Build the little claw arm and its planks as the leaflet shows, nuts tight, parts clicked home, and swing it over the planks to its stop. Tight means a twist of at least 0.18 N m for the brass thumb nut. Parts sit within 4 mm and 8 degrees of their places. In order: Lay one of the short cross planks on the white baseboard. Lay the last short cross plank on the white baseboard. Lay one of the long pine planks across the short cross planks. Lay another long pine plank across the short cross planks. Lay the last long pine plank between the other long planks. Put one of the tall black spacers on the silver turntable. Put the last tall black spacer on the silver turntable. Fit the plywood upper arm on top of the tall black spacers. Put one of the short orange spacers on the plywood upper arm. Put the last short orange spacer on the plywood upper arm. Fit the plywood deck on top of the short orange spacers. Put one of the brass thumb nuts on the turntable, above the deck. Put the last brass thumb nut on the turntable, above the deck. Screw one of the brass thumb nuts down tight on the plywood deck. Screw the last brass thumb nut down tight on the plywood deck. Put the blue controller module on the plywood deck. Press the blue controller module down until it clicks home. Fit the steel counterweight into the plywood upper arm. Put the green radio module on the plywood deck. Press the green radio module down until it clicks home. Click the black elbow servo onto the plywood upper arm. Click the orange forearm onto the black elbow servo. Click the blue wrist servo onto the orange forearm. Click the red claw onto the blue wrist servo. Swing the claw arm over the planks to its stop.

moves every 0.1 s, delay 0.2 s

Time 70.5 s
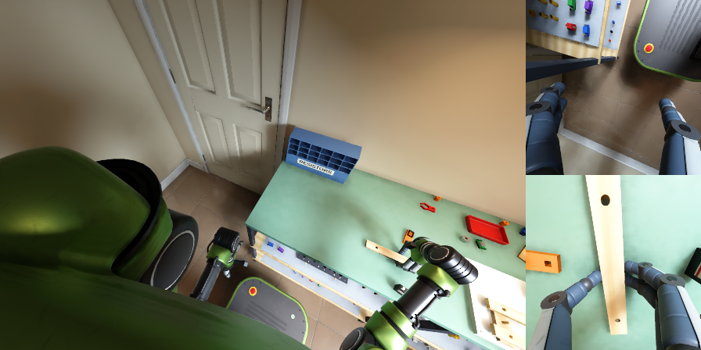C553 R639690290500600500454500411028t500477645i512522646m488522646e565657223 L467718296508597524469526409126t500575645i512426647m488426647e441643218

Rm500485495
Ri500486495
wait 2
R500483499
R502467497
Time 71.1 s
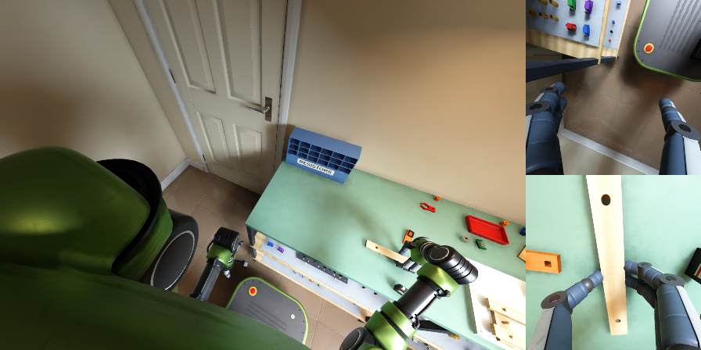C553 R639690290500600500454500411026t500478645i512522646m488522646e565657223 L467718296508597524469526409126t500575645i512426647m488426647e441643218

R512452490
R524451481
R538460470
R547472463
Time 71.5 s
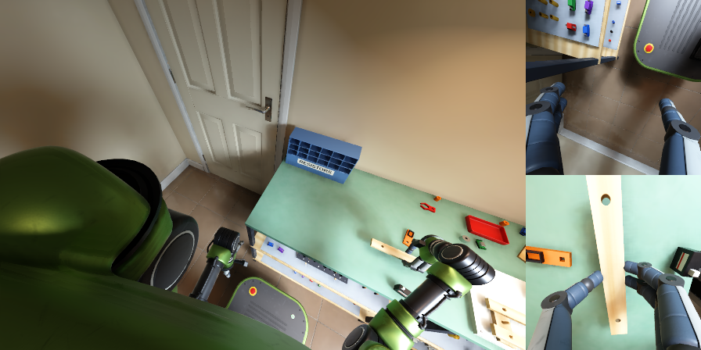C553 R643677287501600500454501411026t500478645i512522646m488521647e570656225 L467718296508597524469526409126t500575645i512426647m488426647e441643218

R553485458
R554492457
R555496456
R555498457
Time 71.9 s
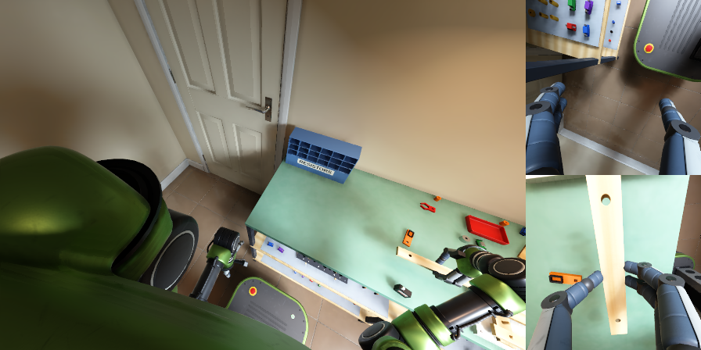C553 R660670274500600500454500411026t500478645i512522646m488521647e581653227 L467718296508597524469526409126t500575645i512426647m488426647e441643218

R555499457
R554499457
R554498456
R554498456
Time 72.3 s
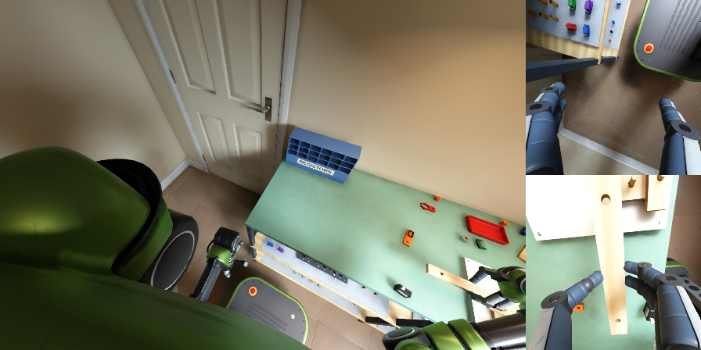C553 R679670259500600500454500411026t500478645i512522646m488521647e594648225 L467718296508597524469526409126t500575645i512426647m488426647e441643218

R554498457499500499500
R554499457
R554499457
R553500458
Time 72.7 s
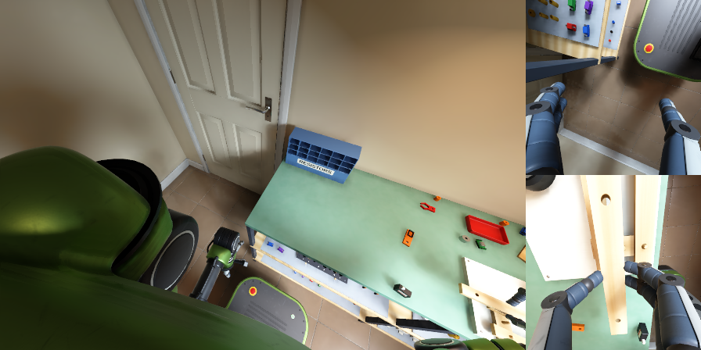C553 R698670245500600500455500411026t500478645i512522646m488521647e609640221 L467718296508597524469526409126t500575645i512426647m488426647e441643218

R544503464
R533506473
R518505484
R508502493
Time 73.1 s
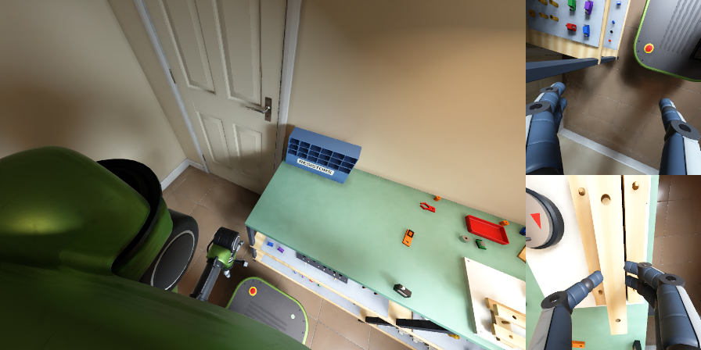C553 R714671232500600500455500411026t500478645i512522646m488521647e621630216 L467718296508597524469526409126t500575645i512426647m488426647e441643218

hold
hold
hold
hold
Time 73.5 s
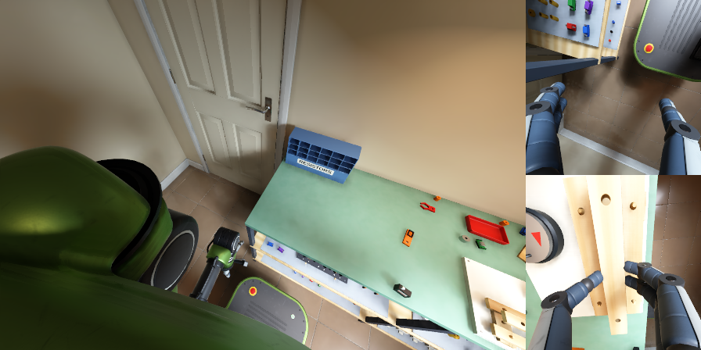C553 R717672230500600500454500411026t500478645i512522646m488521647e623628215 L467718296508597524469526409126t500575645i512426647m488426647e441643218

hold
R498498501
hold
hold
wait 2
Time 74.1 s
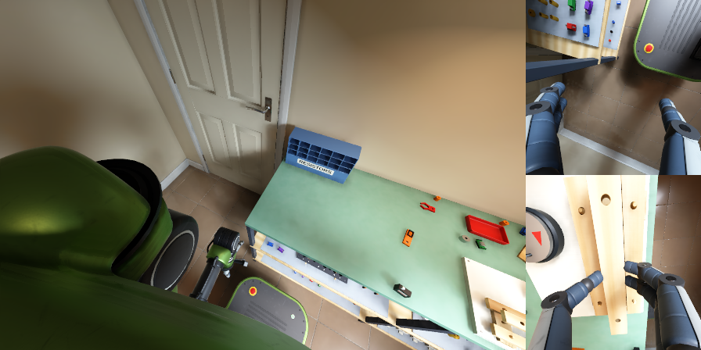C553 R717672231501600499454500411026t500478645i512522646m488521647e623628215 L467718296508597524469526409126t500575645i512426647m488426647e441643218

R499505499500499501500
R499511500
R499514500
R499511500501500500500
hold
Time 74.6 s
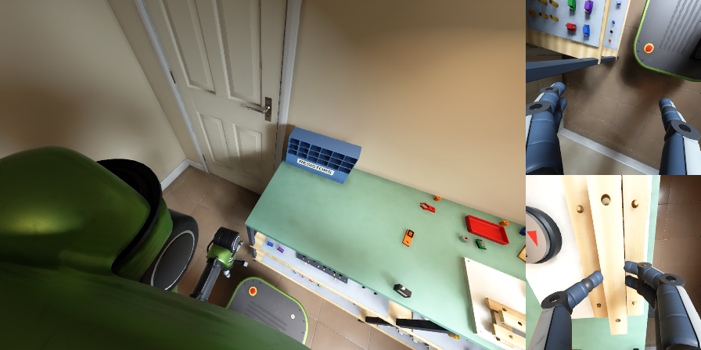C553 R717675231500600499455499411026t500478645i512522646m488521647e623628215 L467718296508597524469526409126t500575645i512426647m488426647e441643218

R499501499
hold
hold
R499499500
R500500500
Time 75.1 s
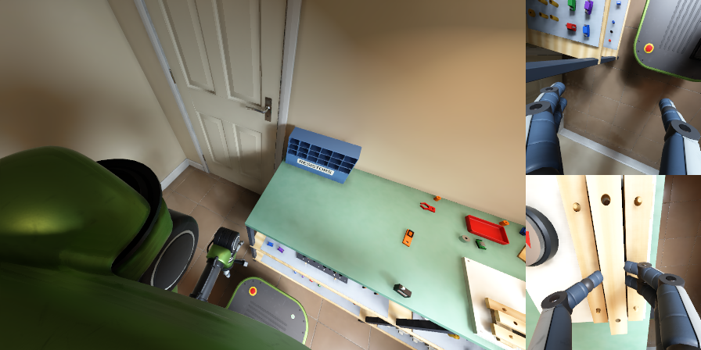C553 R717677231500600500455500411026t500478645i512522646m488521647e623628215 L467718296508597524469526409126t500575645i512426647m488426647e441643218

R500502500499500500500
R499503499
R499504499
R499505499
R499504500
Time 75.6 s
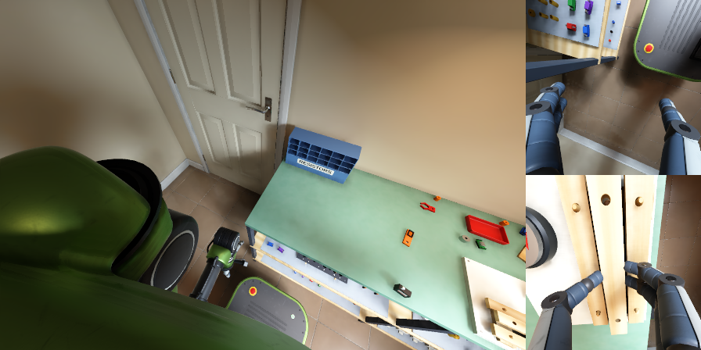C553 R717678230499600499455499411026t500478645i512522646m488521647e623628215 L467718296508597524469526409126t500575645i512426647m488426647e441643218

hold
hold
hold
hold
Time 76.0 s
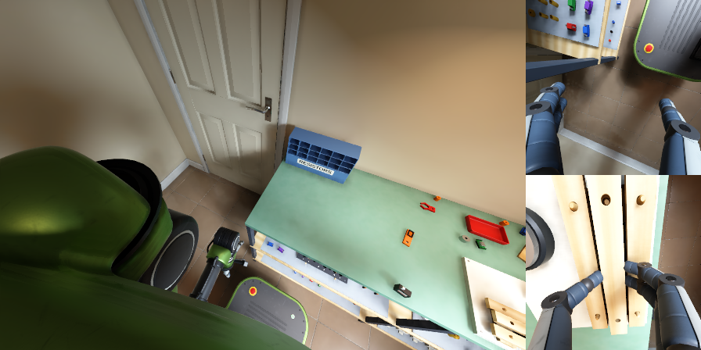C553 R717680231499600499455499411026t500478645i512522646m488521647e623628215 L467718296508597524469526409126t500575645i512426647m488426647e441643218

Rt500508498i500493498m500492498
Rt500501500i500499500m500499500
Rt500499500i500501500m500502500
Rt500498500i500503500m500503500
Rt500497500i500504500m500504500
Rt500495500i500505500m500506500
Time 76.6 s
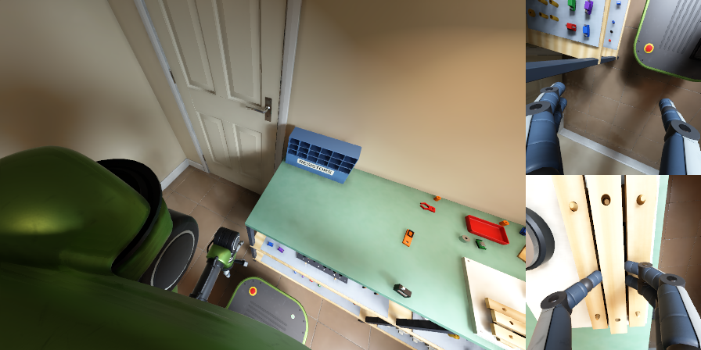C553 R717680231499600499455499411031t500476645i512524647m488523647e623628215 L467718296508597524469526409126t500575645i512426647m488426647e441643218

hold
Rm500503500
Rt500498500
hold
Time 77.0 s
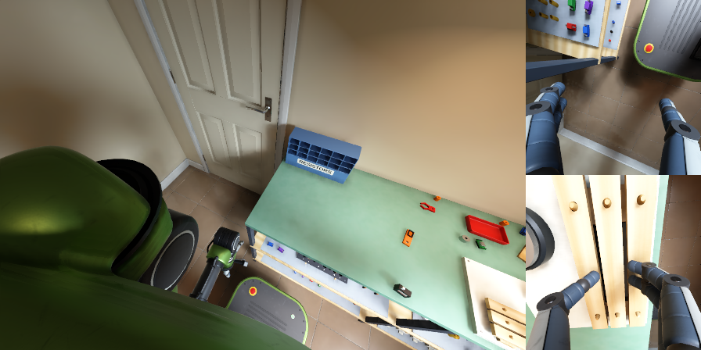C553 R717680231499600499455499411041t500471645i512528647m488529647e623628215 L467718296508597524469526409126t500575645i512426647m488426647e441643218

R493494502 L501494501501497498500t500491500i500509500m500509500
R484484506501498499500 L504486503503492496500t500488500i500512500m500512500
R481481507 L505484504504490495500t500489500i500511500m500511500
R485485505 Lt500489499i500511499m500511499
Lt500489500i500511500m500511500
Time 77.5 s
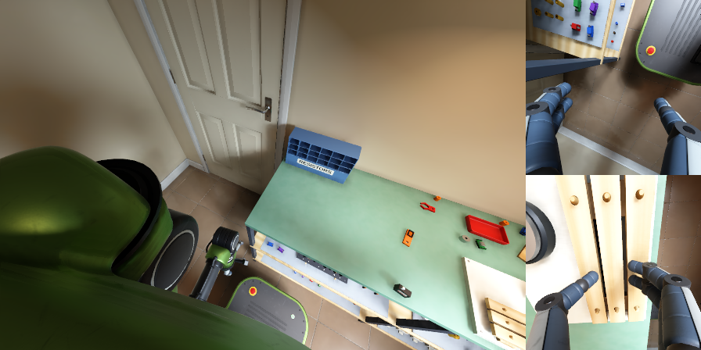C553 R713676232500600500456500410041t500470645i512528647m488529647e620631216 L468714297509596528476529407110t500564646i512437647m488437647e441642217

Lt500489500i500511500m500511500
Lt500488500i500512500m500512500
Lt500488500i500512500m500512500
Lt500489500i500512500m500512500
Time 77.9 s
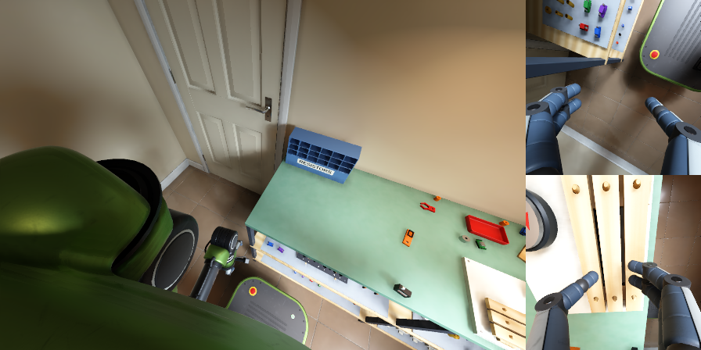C553 R712675233500600500457500410041t500470645i512528647m488529647e619632216 L468713297510595529479530407084t500551646i512450647m488450647e441642216

Lt500488500i500512500m500512500
L497500500t500488500i500512500m500512500
Lt500488500i500512500m500512500
Lt500495500i500503500m500503500
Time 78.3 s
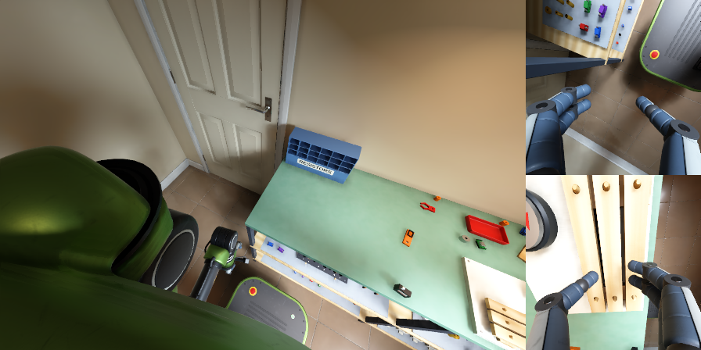C553 R712675233500600500457500410041t500470645i512528647m488529647e619632216 L468713297510595529479530407056t500537646i512464647m488464647e441642216

Lt500489497i500509498m500509498
Lt500496500i500504500m500504500
Lt500489497i500508498m500508498
Lt500477492i500518495m500518495
